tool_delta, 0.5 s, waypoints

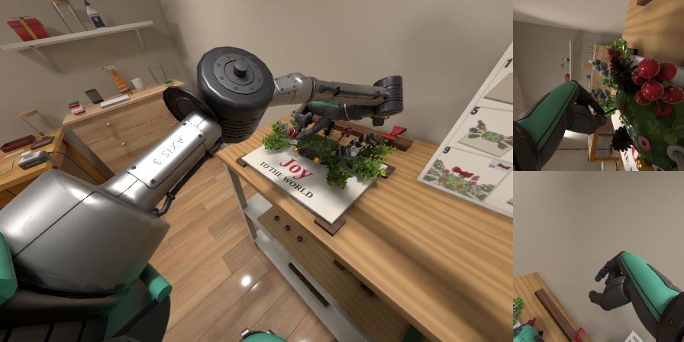R 180 -27 455, 20 86 47, 35 -51 79, 11, tips 15 29 124, 15 65 125, 6 44 74, -10 40 66, -21 39 59. L 81 276 458, -74 67 -4, 30 27 -91, 0, tips 16 -38 124, 17 -53 126, 7 -44 68, -10 -41 61, -22 -40 55. Base. Head 34 28. Camera 1170, -11 66 75, 99 16 0

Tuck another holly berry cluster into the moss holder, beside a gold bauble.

R500500500500500500501t500500500i499500500m500499499r500500499l500500500 L502502499t500496499i501504499m500500500r500500501l500500500 B500500500
